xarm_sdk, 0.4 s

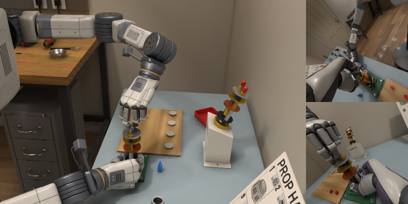R 539 -107 864, 5 93 -36, 99 -1 12, 7, tips 22 30 124, 17 63 125, 6 43 72, -10 40 64, -21 39 58. L 540 -80 962, 0 -1 -100, 49 87 -1, 5, tips 14 -37 124, 24 -57 125, 6 -58 125, -10 -40 63, -21 -39 56. Base. Camera 677 -840 1475, -9 86 -50, 99 11 1
right.set_servo_cartesian([539.4, -106.8, 864.3, 161.4, -67.9, 106.7])
right.set_gripper_position(66)
right.move_thumb(21.8, 30.5, 123.8)
right.move_index(17.0, 62.6, 124.9)
right.move_middle(5.8, 43.4, 72.1)
right.move_ring(-10.1, 40.0, 64.5)
right.move_little(-21.1, 38.9, 58.2)
left.set_servo_cartesian([539.9, -80.0, 962.4, -179.4, 0.2, 150.7])
left.set_gripper_position(46)
left.move_thumb(13.9, -36.9, 123.8)
left.move_index(24.3, -56.7, 125.2)
left.move_middle(5.7, -57.6, 124.9)
left.move_ring(-9.8, -40.1, 62.6)
left.move_little(-20.7, -38.9, 56.4)
base.move(0.0, 0.0, 0.0)

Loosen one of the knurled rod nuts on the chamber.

right.set_servo_cartesian([539.0, -106.3, 851.2, 164.6, -67.3, 104.0])
right.set_gripper_position(74)
right.move_thumb(14.8, 29.6, 123.9)
right.move_index(15.0, 63.4, 125.1)
right.move_middle(6.2, 43.4, 71.9)
right.move_ring(-10.3, 40.2, 64.3)
right.move_little(-21.0, 39.3, 57.6)
left.set_servo_cartesian([540.9, -80.6, 961.4, -179.0, 0.2, 194.1])
left.set_gripper_position(0)
left.move_thumb(17.0, -47.0, 120.8)
left.move_index(22.9, -51.1, 123.3)
left.move_middle(5.5, -52.6, 122.7)
left.move_ring(-9.7, -40.0, 58.6)
left.move_little(-20.4, -39.0, 52.8)
base.move(-0.1, 0.0, 0.0)
